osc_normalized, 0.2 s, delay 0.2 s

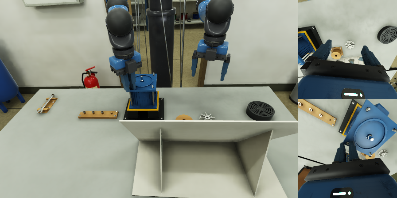R 520 -121 164, 0 0 -100, -61 79 0, 15. L 460 171 169, 0 0 -100, 34 94 0, 94. Camera 1042 -4 525, -78 -7 -63, -5 100 -6

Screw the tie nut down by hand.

[0.000, -0.002, 0.001, 0.000, 0.000, 0.000, 0.84, 0.000, 0.000, 0.000, 0.000, 0.000, 0.000, -1.00]
